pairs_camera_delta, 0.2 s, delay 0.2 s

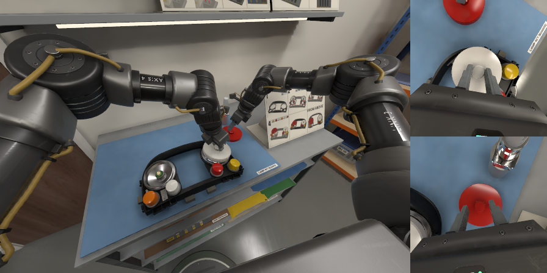R 144 -56 722, -28 55 78, 58 -55 60, 46. L 53 36 568, 23 53 82, 63 56 -54, 29. Base. Head -14 43. Camera 519, 0 -73 -68

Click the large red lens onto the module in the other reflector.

R: position x=-1 y=+18 z=+16 | L: position x=-4 y=+14 z=+10 grip=-28 | base forward=+0 left=+0 turn_left=+0.0 | head pan=+0.0 tilt=-0.1
